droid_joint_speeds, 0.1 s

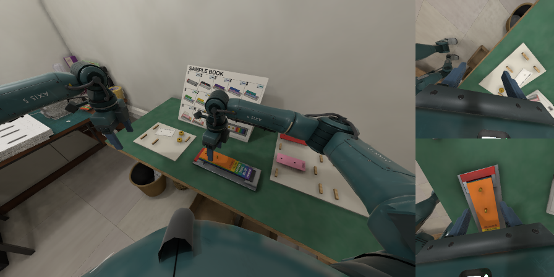R joints 73 28 -75 96 -104 98 12, 465 -97 955, 0 0 -100, 80 -60 0, 66. L joints 94 43 -90 88 -87 92 -53, 515 224 1031, 0 0 -100, 99 -14 0, 80. Torso joints 432. Base. Camera 111 -13 1365, 72 -11 -68, -16 -99 0

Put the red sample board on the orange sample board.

[0.04, 0.43, 0.10, 0.08, 0.11, 0.03, -0.38, 0.40, 0.00, 0.00, 0.00, 0.00, 0.00, 0.00, 0.00, 0.27, 0.000, 0.000, 0.000, 0.00]
